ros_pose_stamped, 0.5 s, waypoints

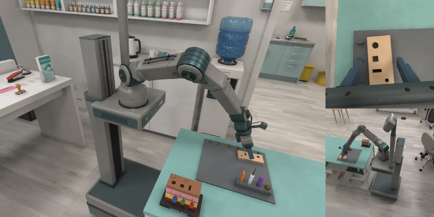R 702 33 50, 45 7 -89, 12 -99 -1, 68. Base. Camera 515 -763 666, -30 81 -50, 93 37 5
pose: {position: {x: 0.7016, y: 0.0334, z: 0.0499}, orientation: {x: -0.970, y: -0.055, z: -0.236, w: 0.020}}
gripper: {position: 0.0677}
base: {forward: 0.0000, left: 0.0000, turn_left: 0.000}

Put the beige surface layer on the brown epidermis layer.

pose: {position: {x: 0.7099, y: 0.0340, z: 0.0253}, orientation: {x: -0.971, y: -0.051, z: -0.232, w: 0.017}}
